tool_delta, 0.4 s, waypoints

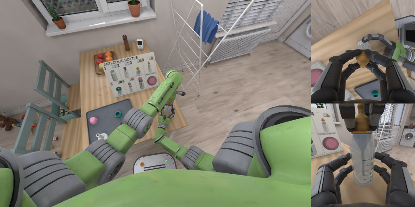R 96 800 408, 30 6 95, 95 0 -30, 50, tips 18 -33 146, 18 32 146, -18 32 146, -18 -33 146. L 96 714 413, 0 100 0, -16 0 -99, 6, tips 19 11 145, 18 -12 145, -18 -10 145, -18 10 145. Base. Camera 1612, 0 87 49, 100 0 0

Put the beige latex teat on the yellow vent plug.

R500500500500500500486t500510498i500485497m500485497r500515497 L500500494500500500506t500503500i500496500m500497500r500504500 B500500500
